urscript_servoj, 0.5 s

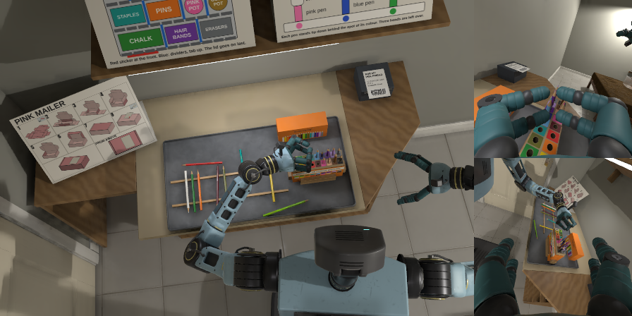R joints 10 61 21 129 -54 80 -156, 356 -181 318, 15 88 -44, 87 10 49, 112, tips 19 -66 131, 19 66 131, -19 66 131, -19 -66 131. L joints 13 42 -20 117 -79 39 -126, 495 67 194, 42 -90 -10, -87 -43 25, 7, tips 19 12 109, 19 -12 109, -19 -12 109, -19 12 109. Torso joints 605. Base. Camera -169 115 1729, 38 12 -92, 6 -99 -10
servoj([0.1667, 1.0719, 0.3720, 2.2589, -0.9452, 1.3989, -2.7258]) # right
rq_move(0) # right
set_thumb([0.019, -0.066, 0.131]) # right
set_index([0.019, 0.066, 0.131]) # right
set_middle([-0.019, 0.066, 0.131]) # right
set_ring([-0.019, -0.066, 0.131]) # right
servoj([0.2334, 0.7296, -0.3417, 2.0420, -1.3837, 0.6886, -2.1964]) # left
rq_move(239) # left
set_thumb([0.019, 0.012, 0.109]) # left
set_index([0.019, -0.012, 0.109]) # left
set_middle([-0.019, -0.012, 0.109]) # left
set_ring([-0.019, 0.012, 0.109]) # left
set_torso([0.605])
set_base([0.000, 0.000, 0.0000])

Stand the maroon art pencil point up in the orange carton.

servoj([0.1676, 1.0733, 0.3713, 2.2590, -0.9450, 1.3989, -2.7249]) # right
servoj([0.3123, 1.0908, -0.2970, 2.0836, -1.2314, 0.8687, -1.2276]) # left
set_thumb([0.019, 0.011, 0.109]) # left
set_index([0.019, -0.011, 0.109]) # left
set_ring([-0.019, 0.011, 0.109]) # left
